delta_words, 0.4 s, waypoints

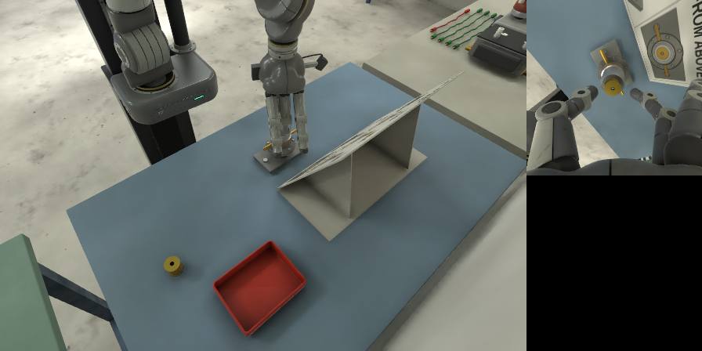R 43 483 549, 1 100 0, 18 0 -98, 56, tips 0 -41 176, 30 123 158, 0 38 178, -30 124 157. Camera 631, 0 80 60, 100 -1 0

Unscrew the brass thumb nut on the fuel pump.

R right 0 cw 26t500500500i500503498m500500500r500500500
